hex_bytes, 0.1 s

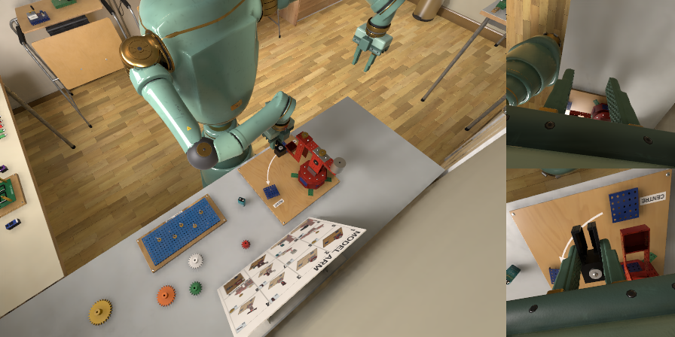R 78 780 551, -2 100 1, 80 1 60, 26. L 387 591 768, 0 100 0, 64 0 -77, 42. Base. Camera 913, -1 87 49, 100 1 0

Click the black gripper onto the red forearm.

7F8823804800800800FFC8008008008008008009D8800800800
